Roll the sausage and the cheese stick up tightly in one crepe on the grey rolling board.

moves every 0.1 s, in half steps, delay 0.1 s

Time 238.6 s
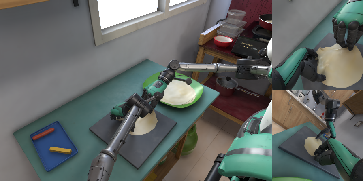C540 R519643387475593473438463431000t515540624i521553626m504552625r487547621l472549609e627605413 L492643368500600500558500419074t515496625i521407626m504407626r487405621l473407608e481585266

L500506500
L501506499
hold
Lm500498500
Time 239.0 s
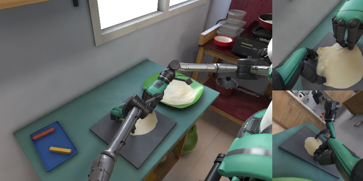C540 R519643387475593473438463431000t515540624i521553626m504552625r487547621l472549609e627605413 L492644368499600501558501419081t515502624i521405625m504406625r487405621l473408608e481585266

Lt500502500i500498500m500496500r500498500l499495498
L499504499
Lm500496501
hold
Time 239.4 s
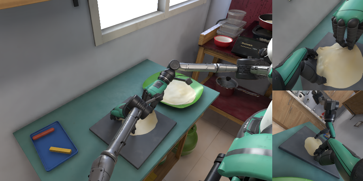C540 R519643387475593473438463431000t515540624i521553626m504552625r487547621l472549609e627605413 L492644368499600501558501419084t515503624i521404625m504404624r487403621l473405607e481585266

Lt500501500i500498500m500496501r500498500l500497499
L497504500
hold
hold
Lt500502500i500498500m500497500r500498500l499498499
